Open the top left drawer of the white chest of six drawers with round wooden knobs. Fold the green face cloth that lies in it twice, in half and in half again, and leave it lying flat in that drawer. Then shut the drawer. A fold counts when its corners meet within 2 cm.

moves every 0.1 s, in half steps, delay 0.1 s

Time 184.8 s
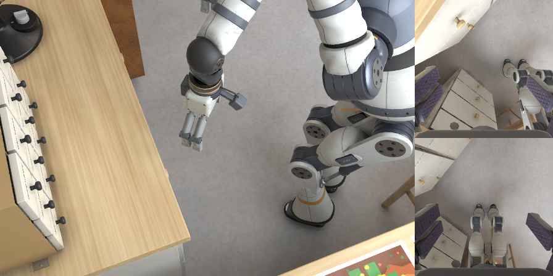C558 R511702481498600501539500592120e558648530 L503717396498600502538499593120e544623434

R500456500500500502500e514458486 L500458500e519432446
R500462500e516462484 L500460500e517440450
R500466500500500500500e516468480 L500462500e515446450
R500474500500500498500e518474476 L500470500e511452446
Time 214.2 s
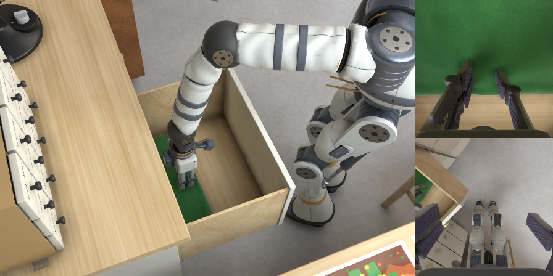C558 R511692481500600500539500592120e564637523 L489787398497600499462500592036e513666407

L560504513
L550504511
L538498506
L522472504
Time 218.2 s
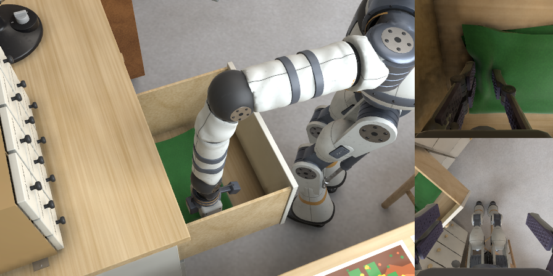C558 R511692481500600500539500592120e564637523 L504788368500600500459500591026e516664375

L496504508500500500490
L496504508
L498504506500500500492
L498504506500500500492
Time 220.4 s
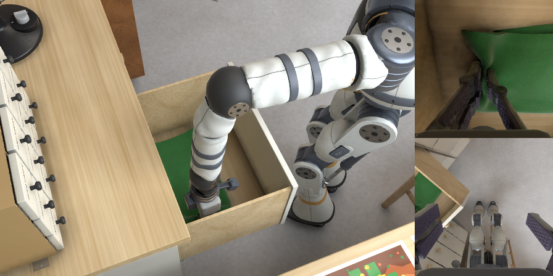C558 R511692481500600500539500592120e564637523 L503787370500600500460500592007e515664377

L488432524
L486422534
L481426546
L477434558
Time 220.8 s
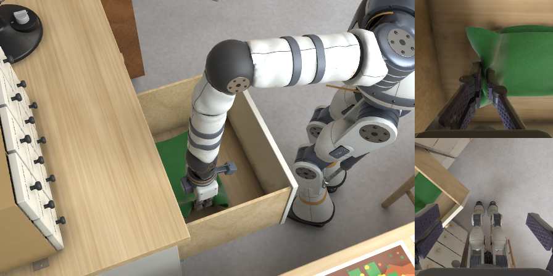C558 R511692481500600500539500592120e564637523 L501774376499600500460500592007e515652382

L471448566
L467460574
L463480580
L463498584
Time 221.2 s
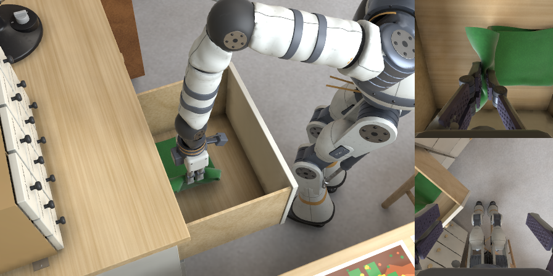C558 R511692481500600500539500592120e564637523 L495764390499600500460500592007e515643397

L465520582500500500500
L467532578e503546574
L469548570
L471556562
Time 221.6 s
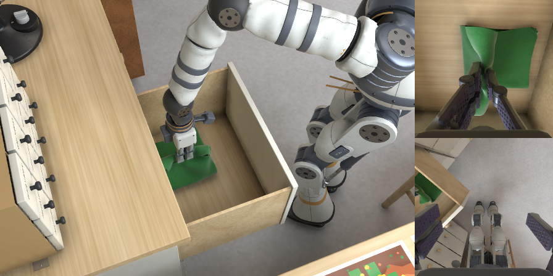C558 R511692481500600500539500592120e564637523 L488768406500600499460501592007e516648414

L479556546
L486544532
L492526516
hold
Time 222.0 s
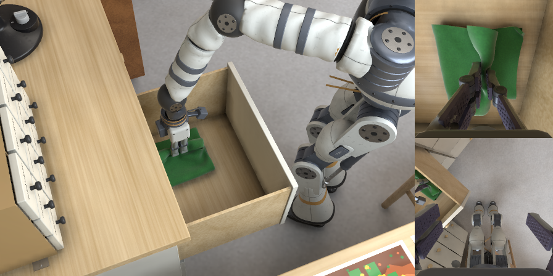C558 R511692481500600500539500592120e564637523 L484778415500600499460501592007e516661422

hold
hold
hold
hold
L498500504
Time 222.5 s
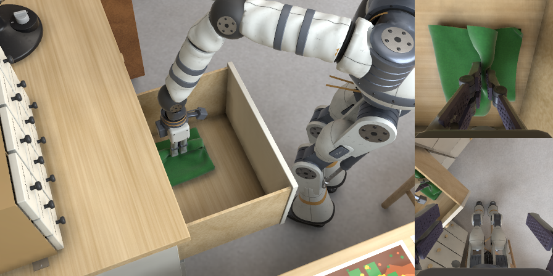C558 R511692481500600500539500592120e564637523 L483779415500600500460500592007e516662422

L498500508500500500538
hold
hold
hold
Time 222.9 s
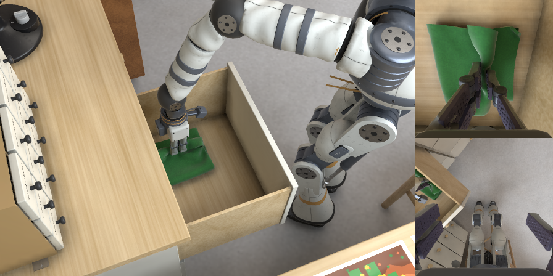C558 R511692481500600500539500592120e564637523 L483779416500600500460500592007e517663423

hold
hold
hold
hold
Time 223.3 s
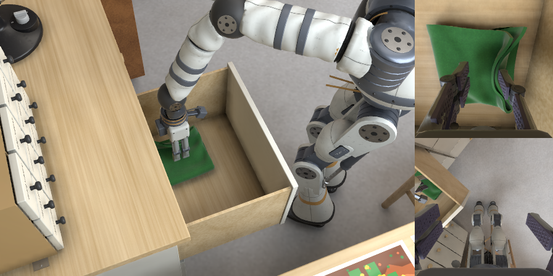C558 R511692481500600500539500592120e564637523 L483779416500600500460500592046e517662423

L500496500
L502474500
L508450502
L526450520
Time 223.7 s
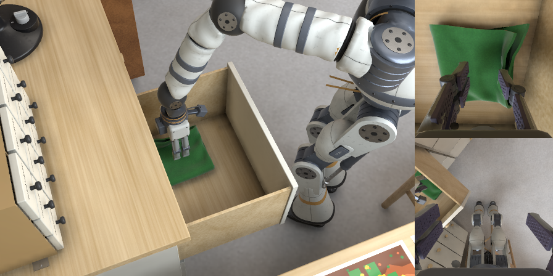C558 R511692481500600500539500592120e564637523 L483775416499600500460500592046e517661423

L542472539
L543512547
L533546540
L522566526
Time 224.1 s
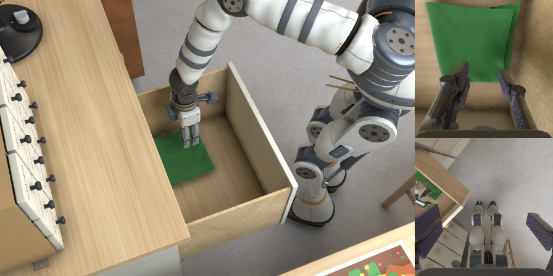C558 R511692481500600500539500592120e564637523 L491773423499600500460500592046e519653427

L508564512
L502552506
L502540504
L500522502
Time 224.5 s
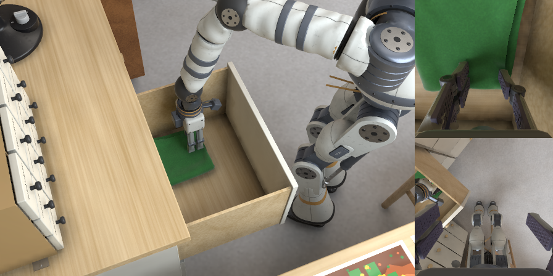C558 R511692481500600500539500592120e564637523 L493785426500600499460501592046e519664429

L500508500
hold
hold
hold
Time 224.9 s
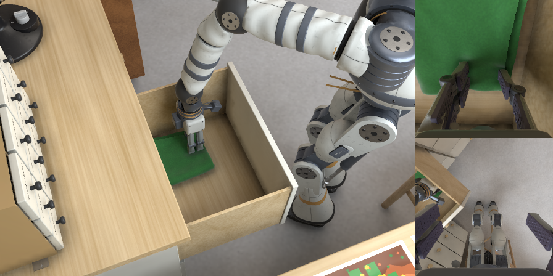C558 R511692481500600500539500592120e564637523 L493786426500600500460500592046e519666429

L500476500
L502446498500500500511
L508422496502500498500
L516410492502502494533
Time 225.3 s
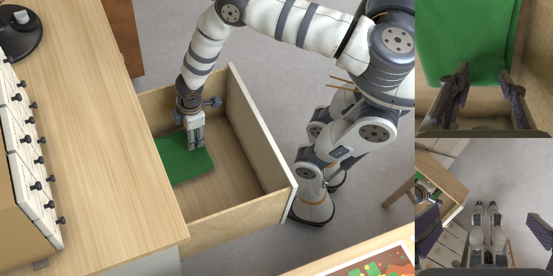C558 R511692481500600500539500592120e564637523 L493779426499600500460500592046e519661429

L524410488502502490500
L530418484504502490540e516422492
L528432486504502490537e514436492
L522448488502502490500
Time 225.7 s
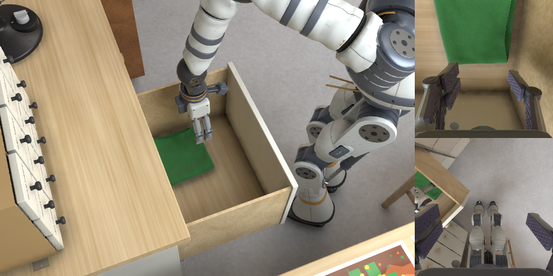C558 R511692481500600500539500592120e564637523 L498762424504600502461499592088e521644427

L514470494
hold
hold
hold
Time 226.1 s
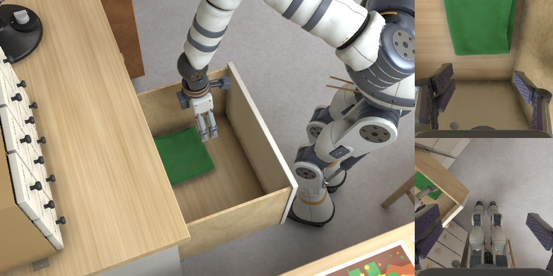C558 R511692481500600500539500592120e564637523 L500756423507600503462500592090e523637426

hold
L482512498506490508460
L462526496510480516460
L452536491514474520460
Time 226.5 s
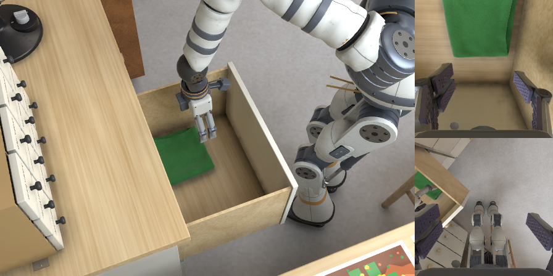C558 R511692481500600500539500592120e564637523 L498758423504600505458497591090e522638425

L452536493514474520460
L450534493516474522460
L450534493516474520460
L450534493518474520460
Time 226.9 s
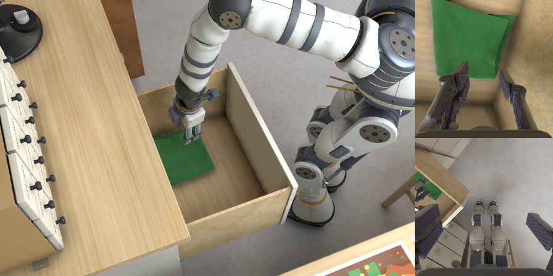C558 R511692481499600500539500592120e564637523 L488765421489598514444482581039e516644410

L452534493518474520473
L450534493520474520500
L448536493522476518500
L448540493522476518500
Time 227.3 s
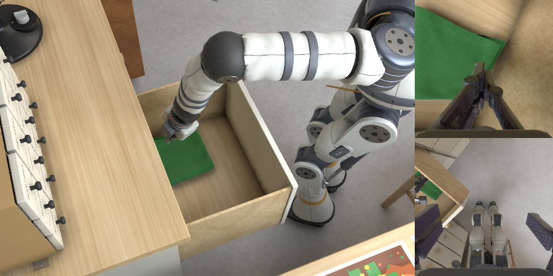C558 R511692481499600500539500592120e564637523 L478773420473594523434465566000e513655389

L450544493518480516500
L460546495512486510500
L472542500
L478526508
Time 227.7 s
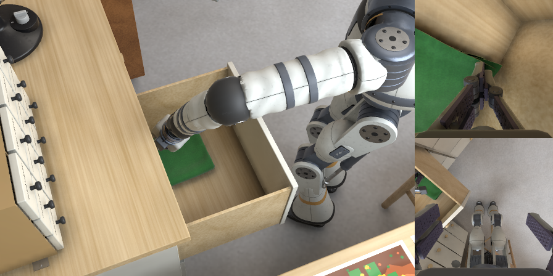C558 R511692481499600500539500592120e564637523 L469782420463589528430454554000e515672378

L478510510
L478502510
L478500510
L476500510
